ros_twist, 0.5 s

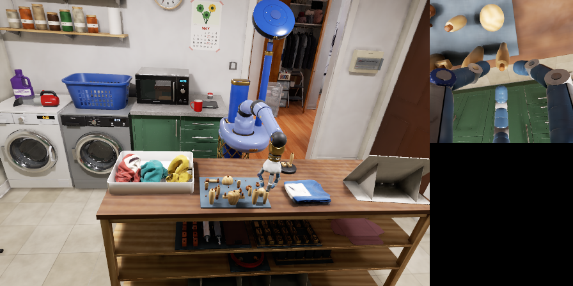R 717 -41 116, 7 -7 -99, 73 68 0, 36, tips 0 -26 147, 22 13 147, -23 13 147. Base. Camera 1718 -512 860, -88 17 -44, 15 99 7

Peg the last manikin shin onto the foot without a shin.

twist: {linear: {x: -0.002, y: -0.005, z: -0.084}, angular: {x: 0.00, y: 0.00, z: 0.00}}
gripper: {position: 0.036}
thumb: {thumb_x: 0.000, thumb_y: 0.000, thumb_z: 0.000}
index: {index_x: 0.000, index_y: 0.000, index_z: 0.000}
middle: {middle_x: 0.000, middle_y: 0.000, middle_z: 0.000}
cmd_vel: {linear: {x: 0.000, y: 0.000}, angular: {z: 0.000}}
